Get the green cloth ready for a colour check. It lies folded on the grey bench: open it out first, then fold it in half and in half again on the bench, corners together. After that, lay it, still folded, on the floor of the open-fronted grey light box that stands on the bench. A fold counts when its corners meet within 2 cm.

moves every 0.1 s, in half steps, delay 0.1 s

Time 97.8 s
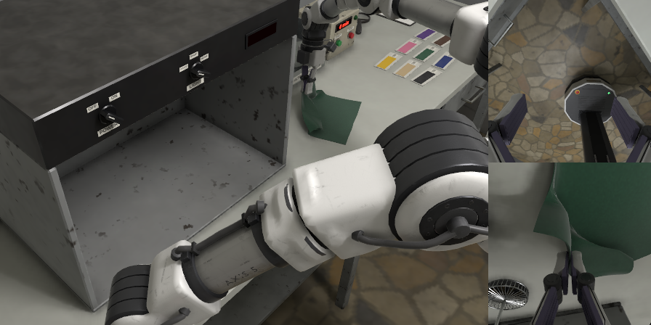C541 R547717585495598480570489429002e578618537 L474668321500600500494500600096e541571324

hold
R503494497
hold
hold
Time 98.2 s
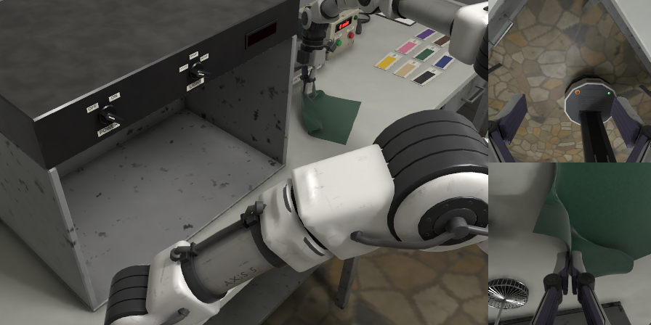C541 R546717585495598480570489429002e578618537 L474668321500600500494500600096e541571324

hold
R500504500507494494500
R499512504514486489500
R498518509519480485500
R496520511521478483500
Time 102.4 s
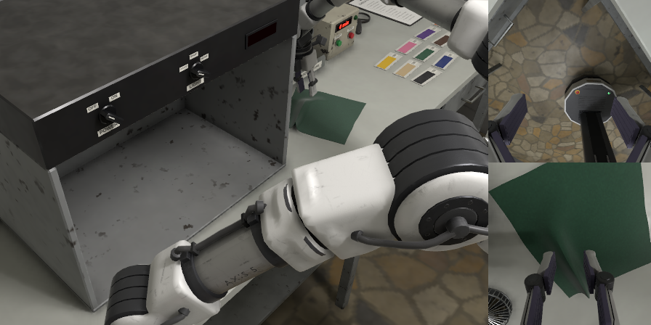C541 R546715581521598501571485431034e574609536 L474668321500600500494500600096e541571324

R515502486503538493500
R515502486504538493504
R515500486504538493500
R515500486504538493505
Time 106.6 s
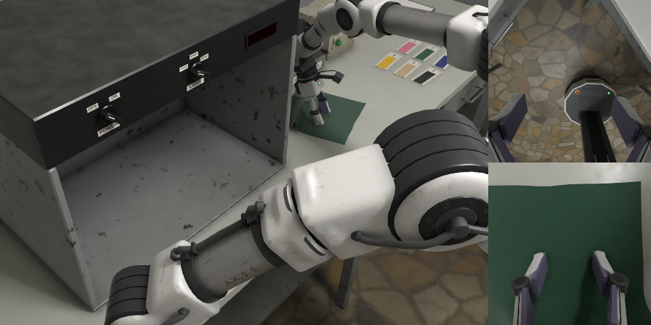C541 R559731570538591483461500408055e566627529 L474668321500600500494500600096e541571324

R522498480500490500500
R528498477500488500500
R528498477500486500500
R525498476500486500500
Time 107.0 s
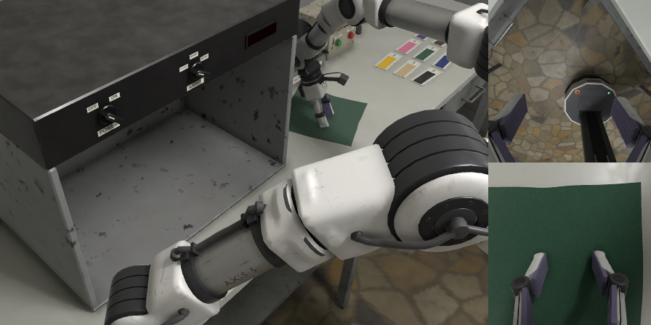C541 R562731567539591486466500406055e567621531 L474668321500600500494500600096e541571324

R524498478501488498500
R519498483501492498500
R512498489500494500500
R507498494
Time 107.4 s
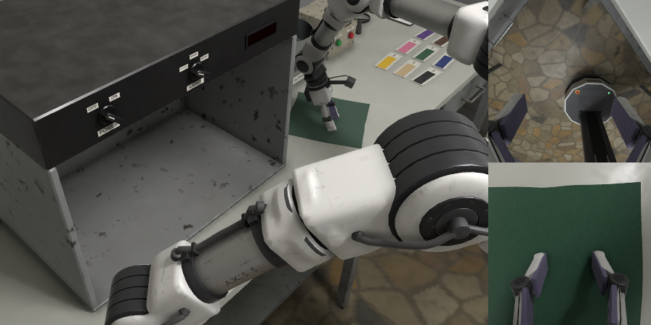C541 R566731563541591490475500403055e570616533 L474668320500600500494500600096e541571324

hold
hold
R500476500
R496458507
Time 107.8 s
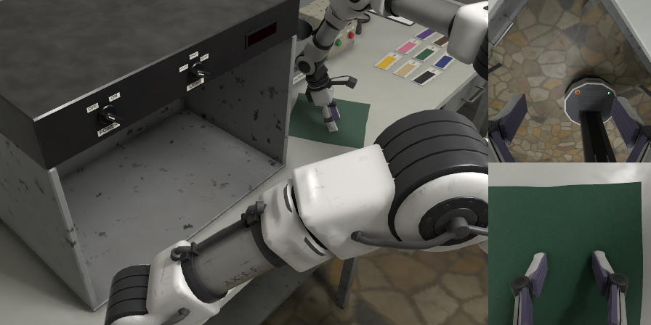C541 R567731562540591490477500403055e571615534 L474668321500600500494500600096e541571324

R481456531499500506500
R472466556498500511500
R493476576500504516500
R524486585503506520500
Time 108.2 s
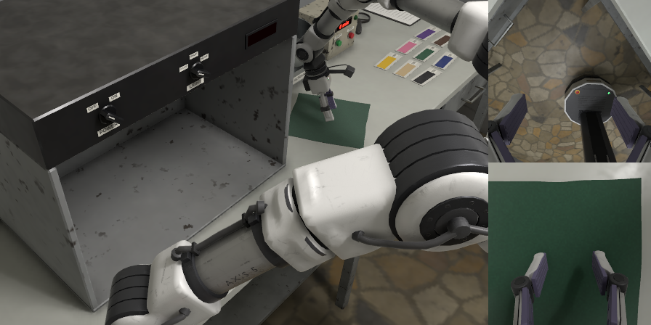C541 R563724569537592490477498403055e574612536 L474668320500600500494500600096e541571324

R547502586509506522500
R551514577513506522500
R536526547
R517532519505500505500
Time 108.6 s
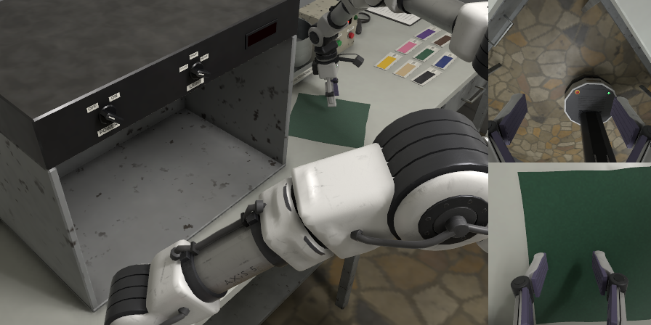C541 R568724584525597491473498404055e583616540 L474668321500600500494500600096e541571324

R502524501
R500508498502500501500
hold
R505496497
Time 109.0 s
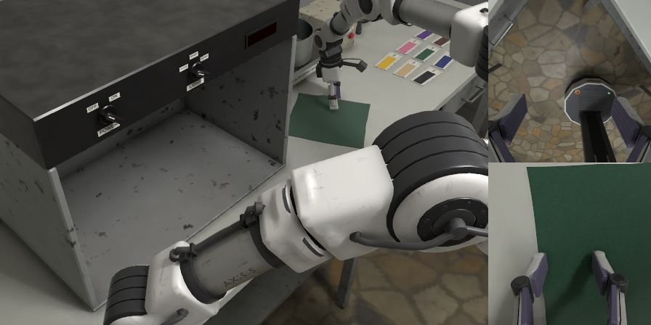C541 R571730589521598494473500404055e580622538 L473668320500600500494500600096e541571324

hold
hold
hold
hold
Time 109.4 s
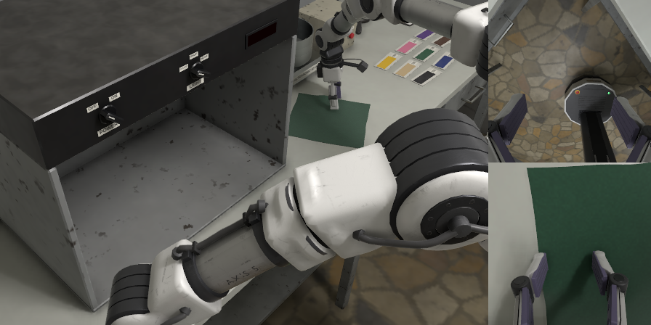C541 R571730589520598494473500404055e580622538 L474668321500600500494500600096e541571324

R501496496
hold
hold
hold
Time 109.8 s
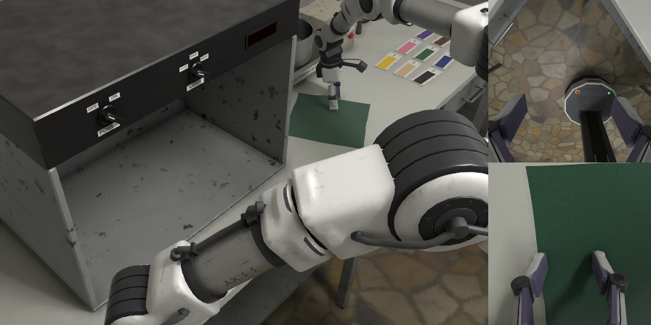C541 R571730589520598494473500404055e580622538 L474668321500600500494500600096e541571324

R501496487
R499496480
R500494484
R502494491
hold
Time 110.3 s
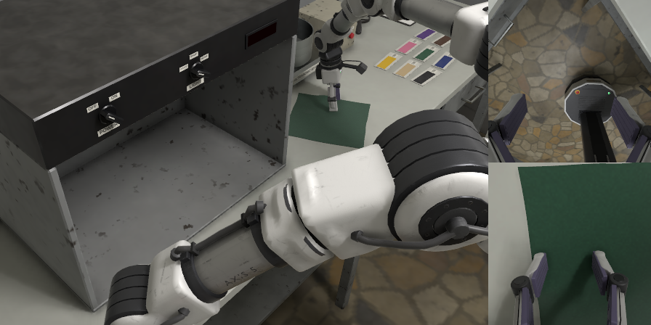C541 R570730586520598495473500404055e581620539 L474668321500600500494500600096e541571324

hold
hold
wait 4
R503498497
R503500497500498502500
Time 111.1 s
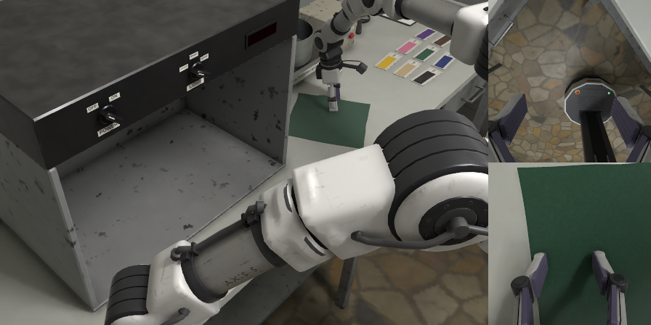C541 R570730586520598494473500404055e581619539 L474668321500600500494500600096e541571324

R503504497
R503504497
R501506498
R501506496
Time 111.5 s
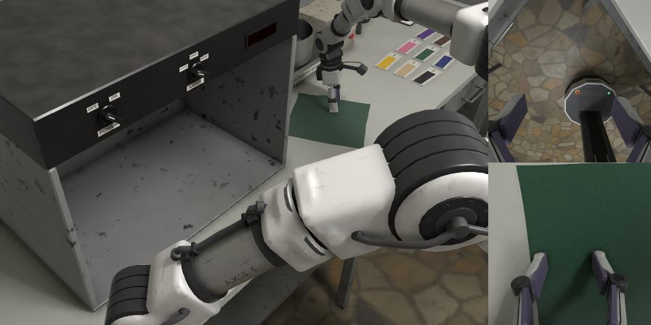C541 R571731586520598495473500404055e580621538 L474668321500600500494500600096e541571324

R503496497
R503496497
hold
hold
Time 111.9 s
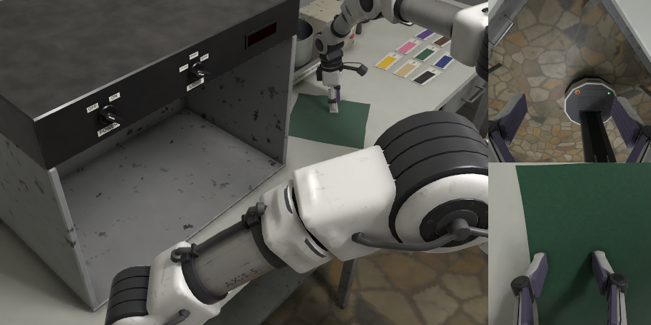C541 R571731586520598495473500404055e580621538 L474668320500600500494500600096e541571324

hold
hold
R501496496
R501498496
R501500496500502500500
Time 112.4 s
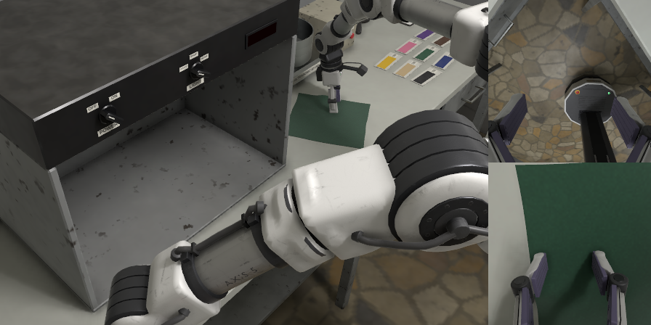C541 R571731586520598495473500404055e580621538 L474668320500600500494500600096e541571324

R501502496
R501502496500500498495
hold
R501500498502500500490
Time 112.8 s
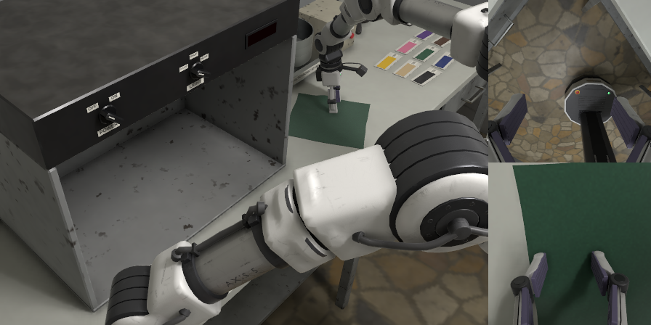C541 R570732586520598494473499404054e579622537 L474668320500600500494500600096e541571324

R502500500
R502502501502502500497
hold
R504504499502500500493
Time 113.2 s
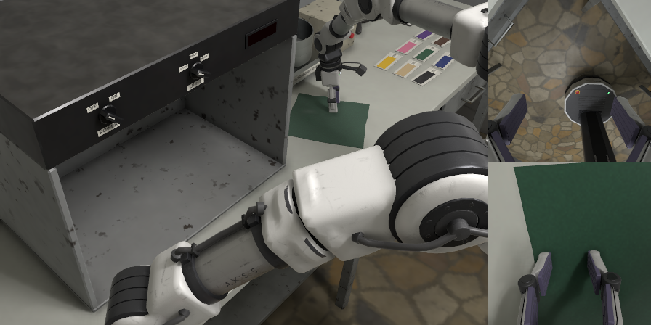C541 R570731586520598494473499404044e579622537 L474668320500600500494500600096e541571324

R503502497
R504502499502500500492
hold
R504504499502500500492
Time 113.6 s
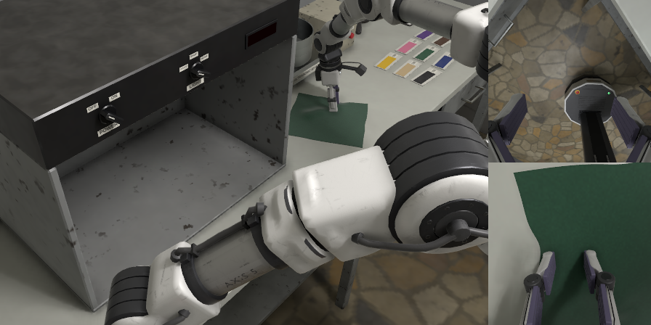C541 R570731586520598494473499404032e579622538 L474668320500600500494500600096e541571324

R503502497
R503502497502500500493
R504502499
R504502499502500500492
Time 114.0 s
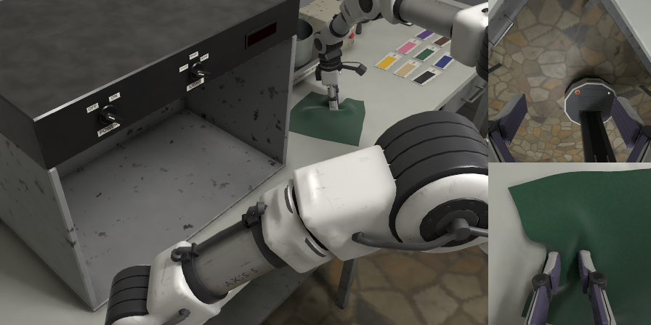C541 R570731586520598494473500404020e579621538 L474668320500600500494500600096e541571324

hold
hold
hold
hold
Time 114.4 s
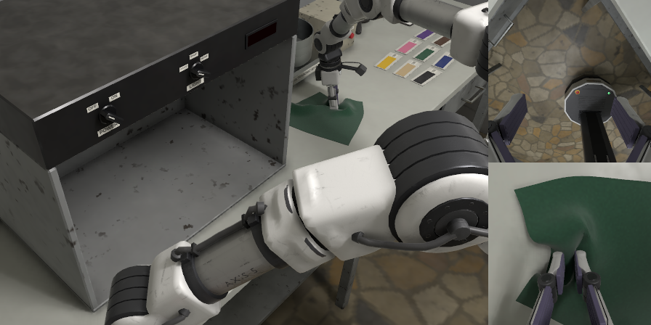C541 R570731586520598494473500404012e580621538 L474668320500600500494500600096e541571324

hold
R503502497500502498509
hold
R503502497502500500517
hold
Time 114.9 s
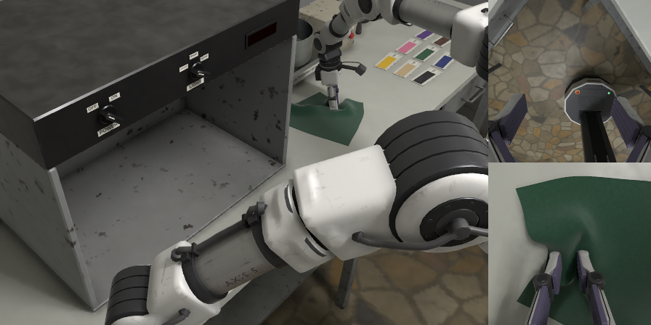C541 R570731586520598494472500404021e579622537 L474668320500600500494500600096e541571324

R503500497
hold
R503502497500500498509
hold
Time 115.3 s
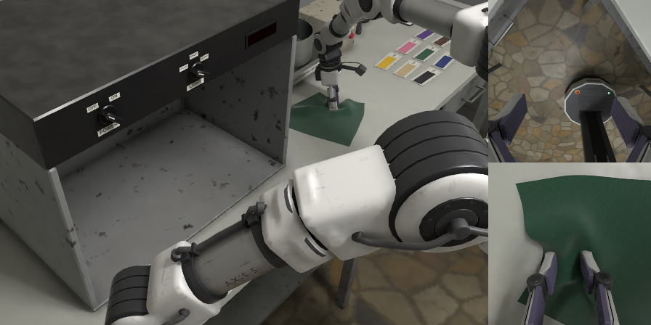C541 R570731586520598495473500404031e579621538 L474668320500600500494500600096e541571324

R505502497500500500500
R505500497
R505500497500500500509
hold
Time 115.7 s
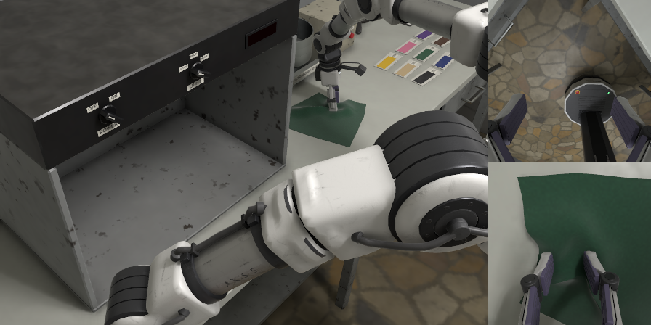C541 R570731586520598494473500404040e579622537 L474668320500600500494500600096e541571324

R503502497500500500510
hold
hold
hold
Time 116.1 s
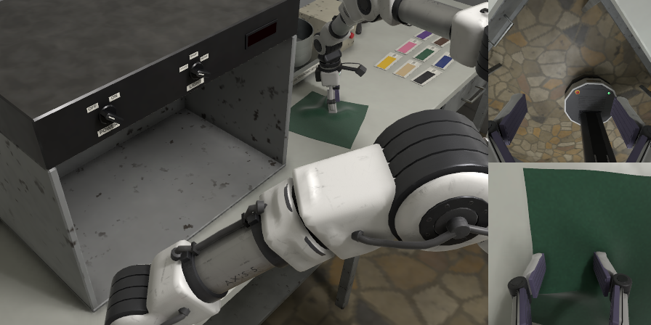C541 R570732586520598494473500404059e579622537 L474668321500600500494500600096e541571324

R503500497
R503500497502500500500
R503498497
R505498495501502498500
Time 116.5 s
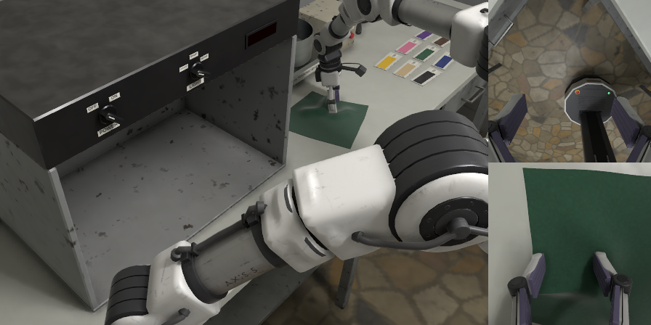C541 R570732586520598494473500404059e579622537 L474668320500600500494500600096e541571324

R509498494501504496500
R514498489499506494500
R517498486498510490500
R523498482497512486500
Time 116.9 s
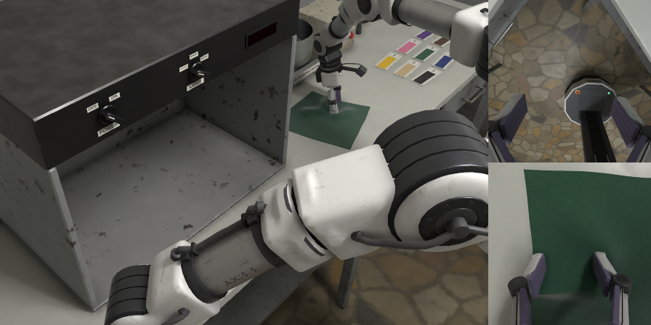C541 R571732585523597493470500404059e579622537 L474668321500600500494500600096e541571324

R526498478494514485500
R529498475494516483500
R533498472494518483500
R536498469492520481500
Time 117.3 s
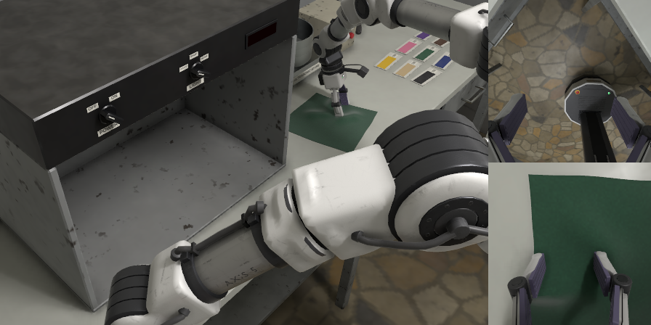C541 R576732581532594486460500408059e578624536 L474668320500600500494500600096e541571324

R540498468492522481500
R540498468492520481500
R542498468492520483500
R543498465491520486500
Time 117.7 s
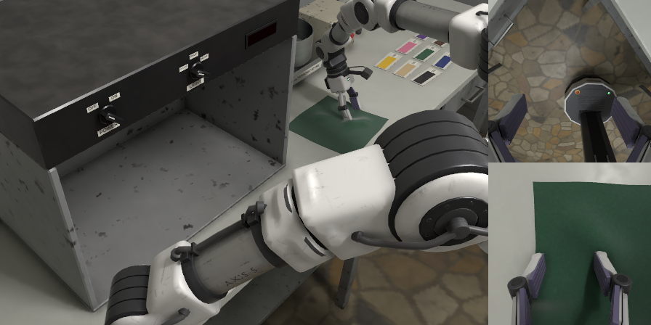C541 R583731575541588475447500415059e578627536 L474668320500600500494500600096e541571324

R543498465493518489500
R542498468494514491500
R542498468496512493500
R540498470497512497500
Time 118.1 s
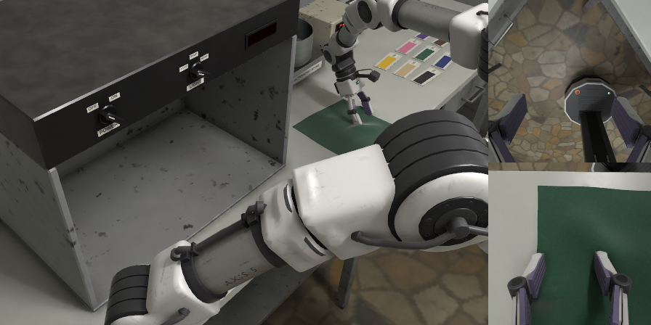C541 R591731569543584466438500422060e580626537 L474668321500600500494500600096e541571324

R537498473500508498500
R533498474
R528498477500502500500
R524498480
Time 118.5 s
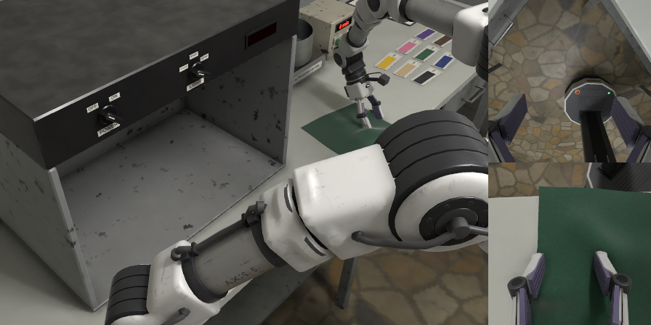C541 R598731564542583463434500425059e585622540 L474668321500600500494500600096e541571324

R521498483
R514498489
R508498492
R507498494
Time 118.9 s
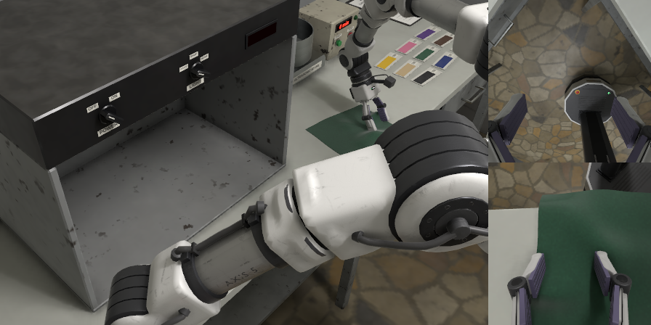C541 R600731562542583463433500425059e590619542 L474668320500600500494500600096e541571324

hold
hold
hold
hold
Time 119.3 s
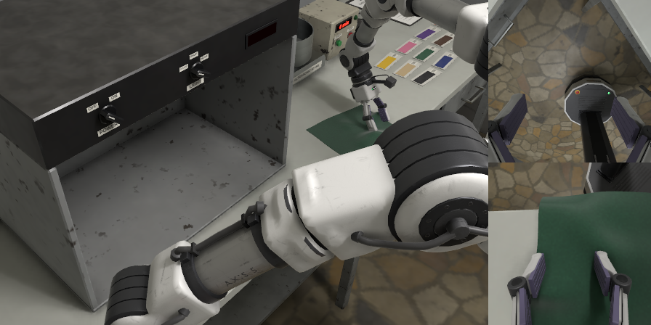C541 R601731562542583463433500425059e590619542 L474668320500600500494500600096e541571324

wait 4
R503498497501496498500
R503498495500492498500
R503498493500488498500
R503498493500488498500
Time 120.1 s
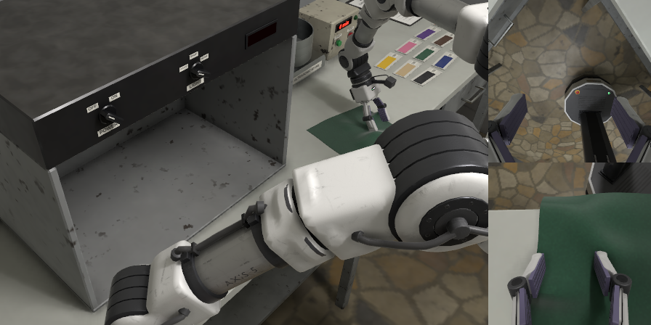C541 R601731561544582464436500423059e590619542 L474668321500600500494500600096e541571324

R503498495500486498500
R503498495500488498500
R503498495500492498500
hold
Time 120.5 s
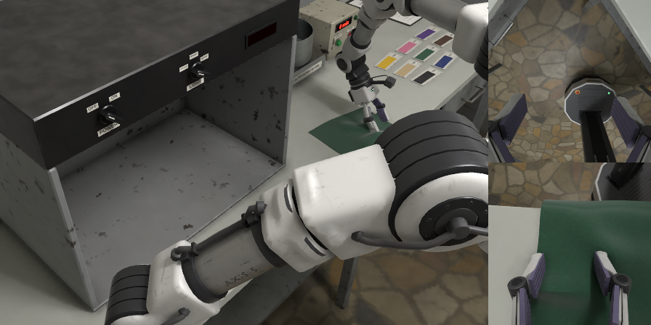C541 R601731561547582467443500418059e589618542 L474668321500600500494500600096e541571324

hold
hold
hold
R504486493501498496500
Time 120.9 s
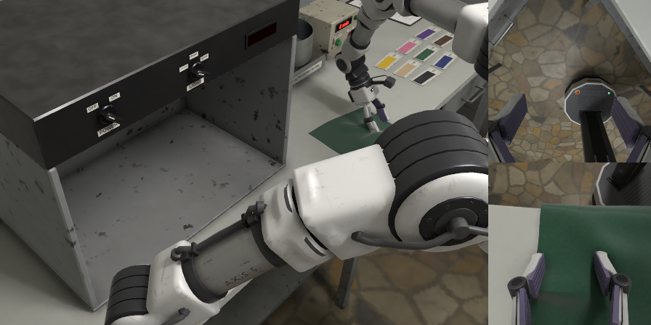C541 R601731561548581467443500418059e588618542 L474668321500600500494500600096e541571324

R510478489502494489500
R514478482500488482500
R519480477500484471503
R517480476501480467500
